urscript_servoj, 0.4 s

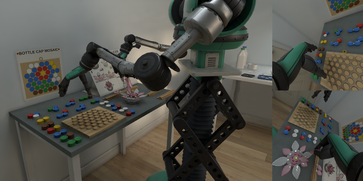R joints -9 42 4 123 52 -79 -17, 367 -281 170, -12 -11 -99, 79 59 -16, 0, tips 15 37 124, 17 49 125, 6 44 63, -10 42 56, -22 41 51. L joints 45 15 -56 85 14 -76 53, 549 14 166, 0 0 -100, -100 0 0, 96, tips 15 12 123, 21 -106 124, 4 -106 125, -13 -107 122, -28 -104 102. Torso joints 355. Base. Camera 279 882 476, 0 -95 -32, -100 0 1
servoj([-0.1641, 0.7355, 0.0765, 2.1381, 0.9052, -1.3795, -0.3048]) # right
rq_move(255) # right
set_thumb([0.015, 0.037, 0.124]) # right
set_index([0.017, 0.049, 0.125]) # right
set_middle([0.006, 0.044, 0.063]) # right
set_ring([-0.010, 0.042, 0.056]) # right
set_little([-0.022, 0.041, 0.051]) # right
servoj([0.7804, 0.2651, -0.9761, 1.4891, 0.2433, -1.3346, 0.9232]) # left
rq_move(0) # left
set_thumb([0.015, 0.012, 0.123]) # left
set_index([0.021, -0.106, 0.124]) # left
set_middle([0.004, -0.106, 0.125]) # left
set_ring([-0.013, -0.107, 0.122]) # left
set_little([-0.028, -0.104, 0.102]) # left
set_torso([0.355])
set_base([0.000, 0.000, 0.0000])

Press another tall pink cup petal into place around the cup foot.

servoj([-0.1844, 0.8337, 0.0427, 2.1684, 1.1620, -1.4439, -0.7428]) # right
set_thumb([0.017, 0.051, 0.120]) # right
set_index([0.018, 0.044, 0.122]) # right
set_middle([0.006, 0.045, 0.062]) # right
set_ring([-0.010, 0.043, 0.056]) # right
set_little([-0.021, 0.041, 0.052]) # right
servoj([0.7807, 0.2655, -0.9760, 1.4906, 0.2432, -1.3359, 0.9233]) # left
set_base([0.000, 0.000, -0.0002])
